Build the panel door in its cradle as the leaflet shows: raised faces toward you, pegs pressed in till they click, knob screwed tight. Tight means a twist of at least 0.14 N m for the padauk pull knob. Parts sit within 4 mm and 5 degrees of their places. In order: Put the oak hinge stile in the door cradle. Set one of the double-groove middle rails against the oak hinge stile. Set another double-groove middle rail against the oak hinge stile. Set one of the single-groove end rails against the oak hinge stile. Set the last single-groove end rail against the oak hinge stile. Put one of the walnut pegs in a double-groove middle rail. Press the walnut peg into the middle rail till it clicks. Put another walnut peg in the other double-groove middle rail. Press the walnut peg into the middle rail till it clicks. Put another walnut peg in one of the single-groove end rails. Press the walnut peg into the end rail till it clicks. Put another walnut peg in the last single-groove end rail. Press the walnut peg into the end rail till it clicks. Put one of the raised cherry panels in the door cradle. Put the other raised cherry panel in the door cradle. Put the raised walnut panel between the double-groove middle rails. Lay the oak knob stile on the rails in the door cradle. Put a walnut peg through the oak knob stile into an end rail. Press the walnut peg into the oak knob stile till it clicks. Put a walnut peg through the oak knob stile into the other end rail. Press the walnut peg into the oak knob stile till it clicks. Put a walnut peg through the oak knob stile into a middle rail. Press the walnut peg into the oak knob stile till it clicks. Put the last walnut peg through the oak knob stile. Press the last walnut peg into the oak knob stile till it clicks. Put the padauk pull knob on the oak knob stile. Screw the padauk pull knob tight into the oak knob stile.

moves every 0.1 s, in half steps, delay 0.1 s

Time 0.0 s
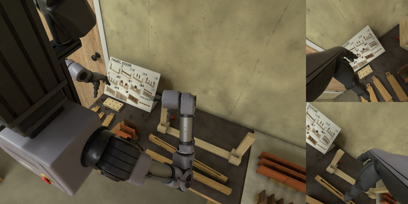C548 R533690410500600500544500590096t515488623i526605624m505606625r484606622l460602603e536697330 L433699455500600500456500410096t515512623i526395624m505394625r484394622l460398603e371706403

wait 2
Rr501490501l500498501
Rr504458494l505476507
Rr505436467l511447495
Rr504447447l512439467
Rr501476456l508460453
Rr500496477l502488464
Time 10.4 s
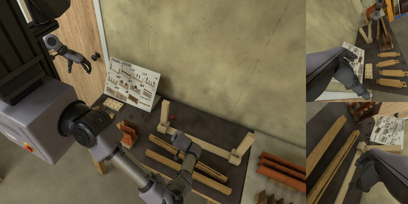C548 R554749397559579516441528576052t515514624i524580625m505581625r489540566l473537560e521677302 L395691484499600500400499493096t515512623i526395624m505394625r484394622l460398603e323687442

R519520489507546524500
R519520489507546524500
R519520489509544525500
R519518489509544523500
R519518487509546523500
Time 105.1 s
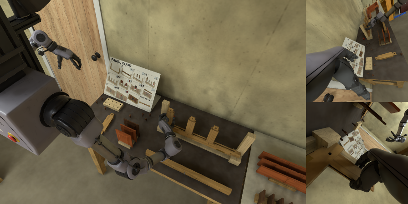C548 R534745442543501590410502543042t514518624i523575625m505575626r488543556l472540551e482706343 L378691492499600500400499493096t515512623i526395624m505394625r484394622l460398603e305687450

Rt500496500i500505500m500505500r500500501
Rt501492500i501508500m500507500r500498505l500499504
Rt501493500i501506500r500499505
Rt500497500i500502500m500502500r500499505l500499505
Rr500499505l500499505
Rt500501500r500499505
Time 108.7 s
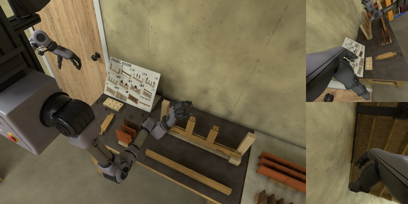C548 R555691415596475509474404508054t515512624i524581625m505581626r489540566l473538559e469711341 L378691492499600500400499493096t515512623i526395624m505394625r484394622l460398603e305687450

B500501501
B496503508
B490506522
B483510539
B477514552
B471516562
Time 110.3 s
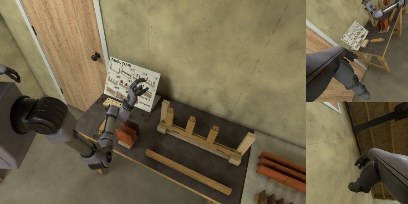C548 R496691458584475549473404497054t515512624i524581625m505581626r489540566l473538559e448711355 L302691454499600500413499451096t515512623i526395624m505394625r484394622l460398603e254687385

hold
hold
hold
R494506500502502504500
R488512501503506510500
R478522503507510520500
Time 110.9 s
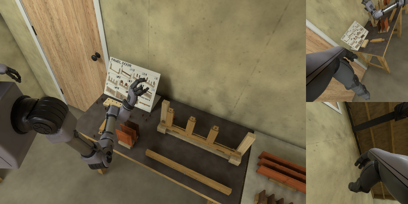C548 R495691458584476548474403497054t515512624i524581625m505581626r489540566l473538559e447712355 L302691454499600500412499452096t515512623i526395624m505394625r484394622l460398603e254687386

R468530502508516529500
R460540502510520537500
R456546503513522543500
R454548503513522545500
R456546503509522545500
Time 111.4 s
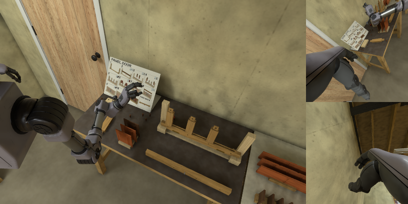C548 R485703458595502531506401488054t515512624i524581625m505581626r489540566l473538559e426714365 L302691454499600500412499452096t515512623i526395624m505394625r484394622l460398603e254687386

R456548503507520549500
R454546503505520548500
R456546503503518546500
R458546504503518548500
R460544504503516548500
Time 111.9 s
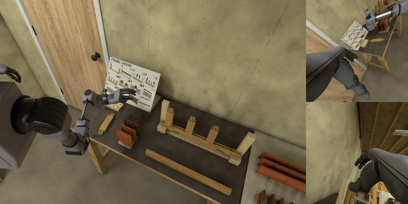C548 R474716458591538516541412478054t515512624i524581625m505581626r489540566l473538559e415713372 L302691454499600500412499452096t515512623i526395624m505394625r484394622l460398603e254687386

R460544504501514548500
R462544502499512548500
R462544502499510550500
R462546500497508548500
R460550498497508548500
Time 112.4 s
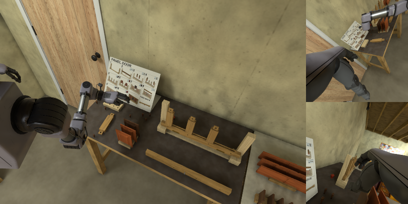C548 R462730458566575507572438469054t515512624i524581625m505581626r489540566l473538559e412711379 L302691454499600500412499452096t515512623i526395624m505394625r484394622l460398603e254687386

R454556493497506544500
R449560489498504540500
R441568482498502536500
R437574478496500534500
R435576476496500534500
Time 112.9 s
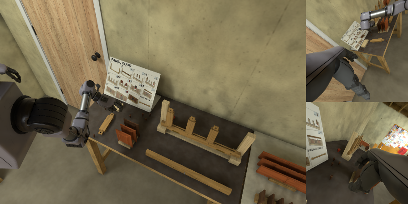C548 R447747456533594503589470466054t515512624i524581625m505581626r489540566l473538559e414710380 L302691454499600500412499452096t515512623i526395624m505394625r484394622l460398603e254687386

R435574478498500534500
R443566481498498530500
R453556483498498526500
R467540488499498518500
R480524495499498512500
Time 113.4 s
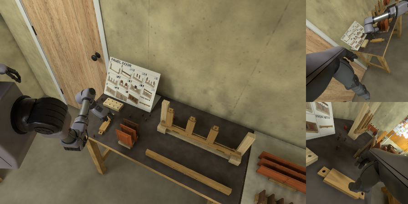C548 R429767450504600500595496468054t515512624i524581625m505581626r489540566l473538559e413712376 L302691454499600500412499452096t515512623i526395624m505394625r484394622l460398603e254687386

R490512497
hold
hold
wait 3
R502500500
hold
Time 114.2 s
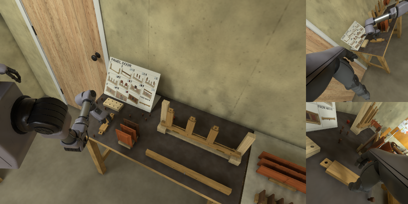C548 R427769450500600500595500468054t515512624i524581625m505581626r489540566l473538559e413712376 L302691454499600500412499452096t515512623i526395624m505394625r484394622l460398603e254687386

hold
hold
R498508500
R498516500
R498526500
R498536500500502500500
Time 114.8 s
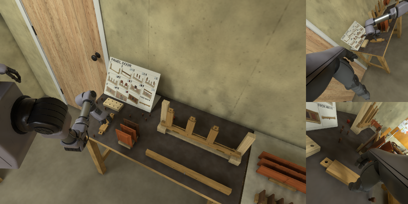C548 R427772450500600500595500468054t515512624i524581625m505581626r489540566l473538559e414712376 L302691454499600500412499452096t515512623i526395624m505394625r484394622l460398603e254687386

R498538500
R500530500
R502522500
R500514500
hold
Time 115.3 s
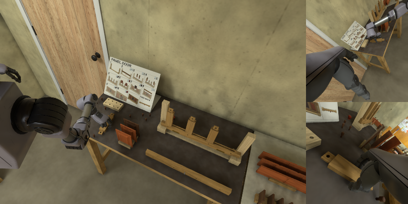C548 R427780450500600500595500467054t515512624i524581625m505581626r489540566l473538559e414711378 L302691454499600500412499452096t515512623i526395624m505394625r484394622l460398603e254687386

R500502500
Rt500502500i500498500m500498500
Rt500505500i500495500m500494500
Rt500509500i499492500m500491500
Rt500511500i499490500m500489500
Rt500511500i499489500m500494500
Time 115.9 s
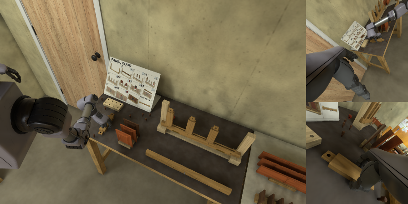C548 R427781450500600500595500467045t515517624i523577626m505576626r489540566l473538559e414711379 L302691454499600500412499452096t515512623i526395624m505394625r484394622l460398603e254687386

Rt501506499i500498499m500496498
Rt502521495i499492498m500490496r500500498l500500498
Rt504534488i499485495m500484493r500500497
Rt504537487i499483495m500482493l500500497
R500500500t504538487i498480495m500479493r500500497
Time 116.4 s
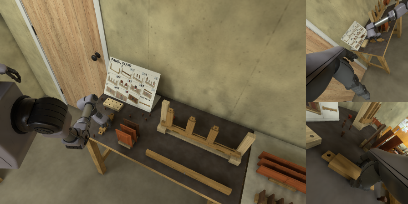C548 R427780450500600500595500468037t515521624i523573625m505573625r489540564l473538557e414711378 L302691454499600500412499452096t515512623i526395624m505394625r484394622l460398603e254687386

Rt504537487r500500497l500500498
Rl500500498
Rr500500497l500500498
hold
R500492500t504538486r500501497l500501498
R500482500
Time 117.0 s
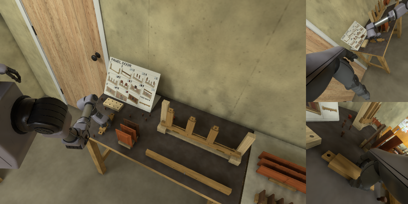C548 R427780450500600500595500467037t515520624i523572625m505572625r489540559l473538554e414711379 L302691454499600500412499452096t515512623i526395624m505394625r484394622l460398603e254687386

R504466500500498500500
R510452501498498496500r500501499l500501498
R524436501499496488500
R536428500499492484500
R552424499497488476500r500501499l500501499
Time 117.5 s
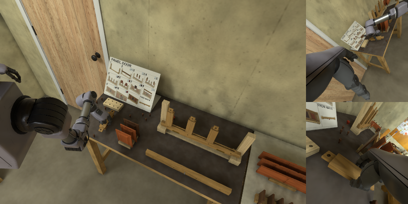C548 R431767450506600500595494470037t515521624i523572625m505572626r488542557l472539551e414712375 L302691454499600500412499452096t515512623i526395624m505394625r484394622l460398603e254687386

R562424498496486470500
R566422498494484468500
R566426494494484468500
R561434486492482465500
R554444473490478463500
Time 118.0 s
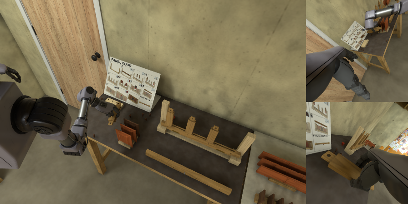C548 R449746448532595498593468485037t514521624i523572625m505572626r488543556l472540550e414714368 L302691454499600500412499452096t515512623i526395624m505394625r484394622l460398603e254687386

R544454461488476461500
R541460450486474459500
R539464444484472459500
R537468444484470461500
R537470444482470461500
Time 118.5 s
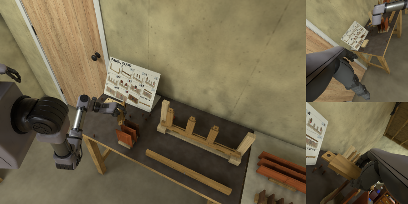C548 R460735437561579498579440509037t514521624i523572625m505572626r488543556l472540550e410715352 L302691454499600500412499452096t515512623i526395624m505394625r484394622l460398603e254687386

R539468442480470461500
R539468444480470461500
R539470444480470463500
R537470444478470465500
R537470444476470465500
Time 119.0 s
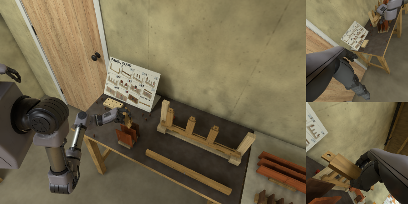C548 R472725422584554506547422541037t514521624i523572625m505572626r488543556l472540550e417711325 L302691454499600500412499452096t515512623i526395624m505394625r484394622l460398603e254687386

R535472452480472469500
R530476460482476473500
R522484471487484481500
R511490483493490488500
R504494492
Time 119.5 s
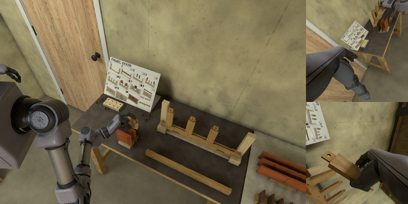C548 R480718411593533519514424563037t514521624i523572625m505572626r488543556l472540550e437700304 L302691454499600500412499452096t515512623i526395624m505394625r484394622l460398603e254687386

hold
hold
hold
B500498500
B499493500
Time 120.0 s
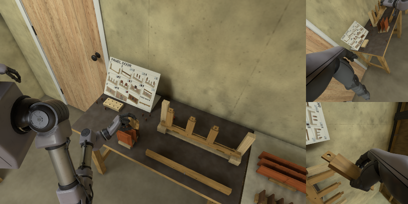C548 R481717410593530520511424564037t514521624i523572625m505572626r488543556l472540550e439698303 L302691454499600500412499452096t515512623i526395624m505394625r484394622l460398603e254687386

B497485500
B495477500
B493469500
B492462500
B491456500
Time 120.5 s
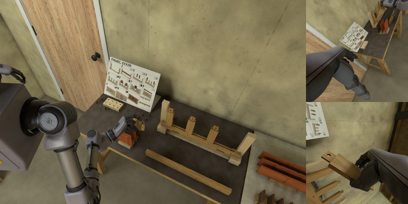C548 R490717408593531520511424564037t514521624i523572625m505572626r488543556l472540550e448698301 L312691452499600500412499452096t515512623i526395624m505394625r484394622l460398603e263687383

B489451500
B488445499
R502500498 B487440499
B486437500
B486435500
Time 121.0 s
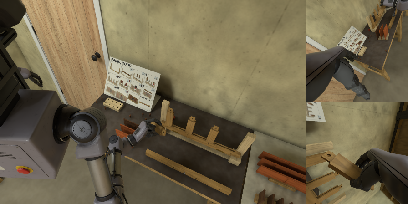C548 R518717401593530520511424564037t514521624i523572625m505572626r488543556l472540550e476698294 L340691445499600500412499452096t515512623i526395624m505394625r484394622l460398603e292687377

B486434500
B485430500
B485430500
B485431500
B486434500
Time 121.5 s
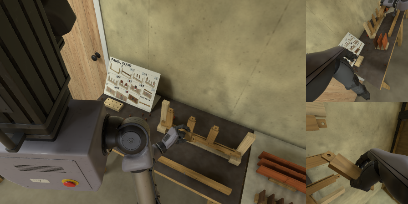C548 R556717392593530520511424564037t514521624i523572625m505572626r488543556l472540550e513698285 L377691436499600500412499452096t515512623i526395624m505394625r484394622l460398603e328687368

B486436500
B487440500
B488445500
B489450500
Rt506538486 B491455500
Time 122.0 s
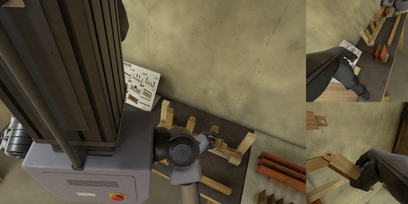C548 R590717384593530520511424564037t514521624i523572625m505572626r488543556l472540550e548698277 L411691428499600500412499452096t515512623i526395624m505394625r484394622l460398603e363687360

B492461500
B493467500
B494475500
B496483500
B498490500
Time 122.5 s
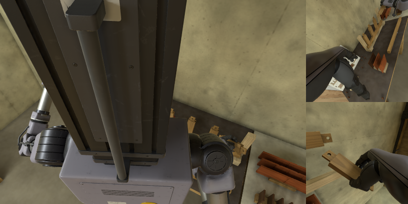C548 R611717379593530520511424564037t516520624i523572625m505572626r488543556l472540550e570698272 L433691423499600500412499452096t515512623i526395624m505394625r484394622l460398603e385687355

hold
hold
hold
hold
hold
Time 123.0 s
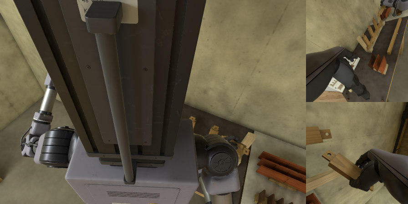C548 R612717379593531520511424564037t516520624i523572625m505572626r488543556l472540550e570698272 L434691423499600500412499452096t515512623i526395624m505394625r484394622l460398603e385687355

R504504504498498498500t503538486m500481493
R509512511496494494500
R517518519491488487500
R519522521485484481500
R521522521479478475500
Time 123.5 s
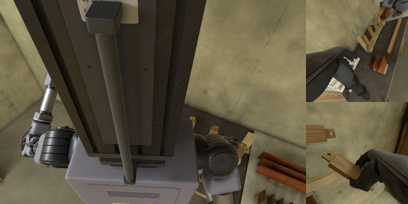C548 R614719381593527524504426567037t515521624i523572625m505572626r488543556l472540550e574698273 L434691423499600500412499452096t515512623i526395624m505394625r484394622l460398603e386687355

R519522521474472470500
R517518519472468466500
R515516517472466466500
R513516515472466466500
R513514515472466466500
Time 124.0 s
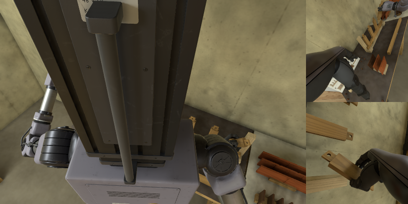C548 R619724387589508544466448578037t515521624i523572625m505572626r488543556l472540550e590691273 L434691423499600500412499452096t515512623i526395624m505394625r484394622l460398603e386687355

R513512515472466466500
R515512515472466466500
R515512515472466468500
R515512515472464468500
R515510517474464466500
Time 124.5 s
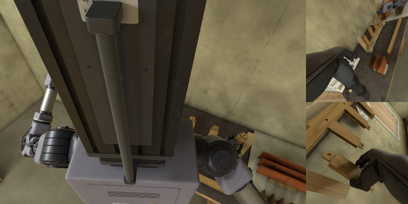C548 R622727392572498570431485571037t515521624i523572625m505572626r488543556l472540550e609678277 L434691423499600500412499452096t515512623i526395624m505394625r484394622l460398603e386687355

R513512517476466469500
R509516517479472475500
R505518514483476479500
R499520510489484485500
R496522508492492494500
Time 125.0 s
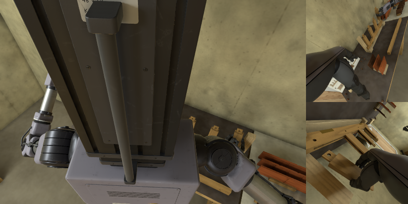C548 R624731397547499588414519547036t515521624i523572625m505572626r488543556l472540550e621668284 L434691423499600500412499452096t515512623i526395624m505394625r484394622l460398603e386687355

R494518506
R494512504
R498506500500500500500
hold
hold
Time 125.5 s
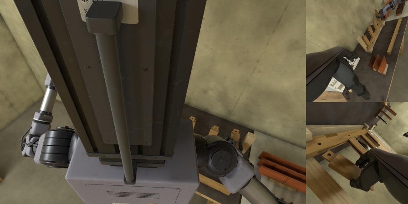C548 R623735399544500590413523543036t515521624i523572625m505572626r488543556l472540550e616674283 L434691423499600500412499452096t515512623i526395624m505394625r484394622l460398603e386687355

hold
hold
hold
R498498500
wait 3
R500502500500500498500
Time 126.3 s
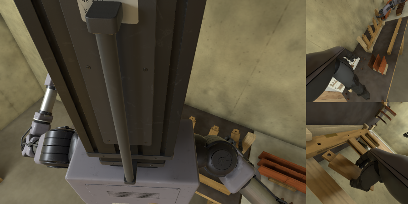C548 R623735398544500590413523543036t515521624i523572625m505572626r488543556l472540550e616674283 L434691423499600500412499452096t515512623i526395624m505394625r484394622l460398603e386687355

R500504500500498498500
R502506500502498498500
R502508500502498496500
R500510500
R502510500500498498500
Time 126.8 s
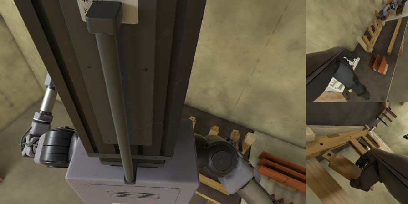C548 R623737398543498590413525542036t515521624i523572625m505572626r488543556l472540550e613677282 L434691423499600500412499452096t515512623i526395624m505394625r484394622l460398603e386687355

R500510500
R500508500
R498504502
R496502504
R496500504502500502500
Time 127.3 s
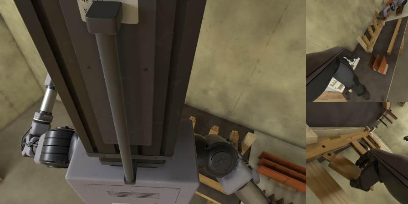C548 R623739399542498591413526541036t515521624i523572625m505572626r488543556l472540550e610681282 L434691423499600500412499452096t515512623i526395624m505394625r484394622l460398603e386687355

R498500500502500504500
R502500498504500506500
R506500496505500510500
R508500496505500512500
R510500497505500510500
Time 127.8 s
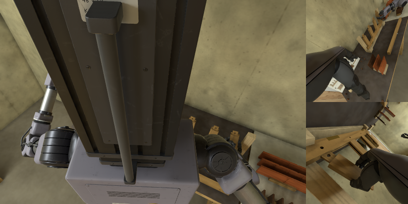C548 R623739398542498591411519542036t514521624i523572625m505572626r488543556l472540550e609683282 L434691423499600500412499452096t515512623i526395624m505394625r484394622l460398603e386687355

R508500496505500510500
R508500494505500510500
R510500495505500510500
R508500496505500510500
R508504498504500508500
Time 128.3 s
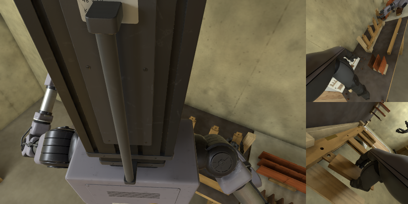C548 R626739397542498591410508542036t514521624i523572625m505572626r488543556l472540550e608684283 L434691423499600500412499452096t515512623i526395624m505394625r484394622l460398603e386687355

R508506498502500506500
R506508496504500506500
R506508496
R504508498502500504500
R504508500
